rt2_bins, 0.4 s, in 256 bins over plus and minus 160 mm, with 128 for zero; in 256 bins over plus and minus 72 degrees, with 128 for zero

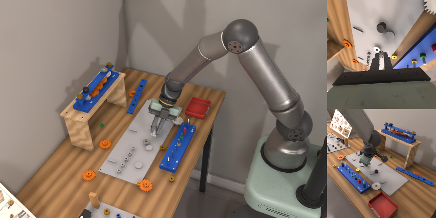R 533 65 58, 22 42 -88, -87 -33 -37, 13. Camera 122 903 1025, 30 -67 -67, -92 -39 -2

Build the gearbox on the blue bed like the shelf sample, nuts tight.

0 91 152 138 88 116 144 255
